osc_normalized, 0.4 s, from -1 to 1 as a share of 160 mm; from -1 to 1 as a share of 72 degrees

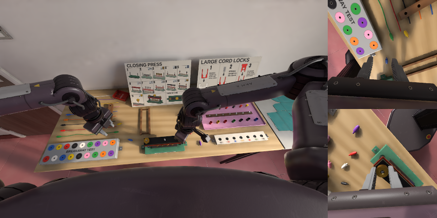R 325 -101 124, 0 0 -100, -80 60 0, 27. L 366 274 156, 0 0 -100, 90 -43 0, 42. Base. Head -2 56. Camera 126 0 691, 55 -2 -83, -3 -100 0

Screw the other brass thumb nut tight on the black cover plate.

[0.002, -0.001, -0.001, 0.000, 0.000, -0.356, 0.24, 0.000, 0.000, 0.000, 0.000, 0.000, 0.000, 0.23, 0.000, 0.000, 0.000, 0.000, 0.000]
